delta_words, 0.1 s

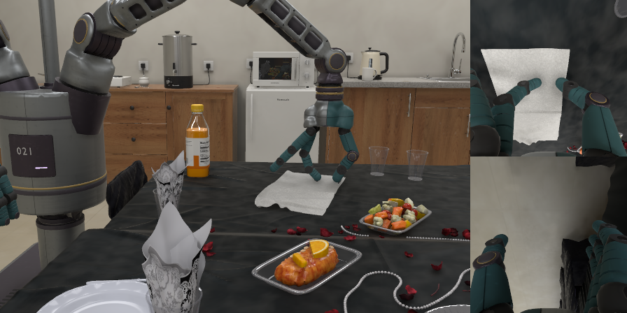R -584 316 886, 0 100 0, 100 0 -8, 202, tips 0 -119 232, 37 116 235, 0 116 235, -37 116 235. L 290 372 1408, 1 100 0, 94 -1 -34, 34, tips 0 32 232, 37 -164 207, 0 -30 235, -37 -164 207. Camera 364, 0 22 98, 100 0 0

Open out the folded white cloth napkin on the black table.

R right 0 tipaway 0 L right 0 tipaway 0 close 9t500495500i500500500m500505500r500500500
